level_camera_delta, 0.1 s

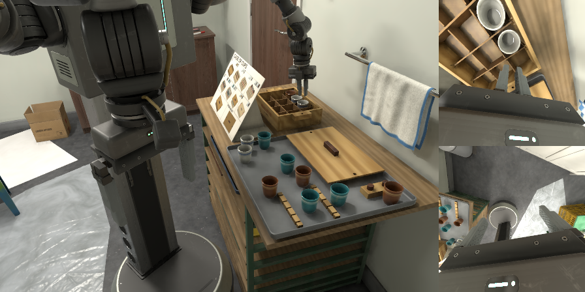R -108 288 347, 0 100 0, -70 0 -72, 110. L 339 582 1345, 9 99 -5, 85 -10 -51, 15. Base. Camera 718, -3 53 85, 100 7 0

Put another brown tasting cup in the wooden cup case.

R500500500 L505500454500500501500
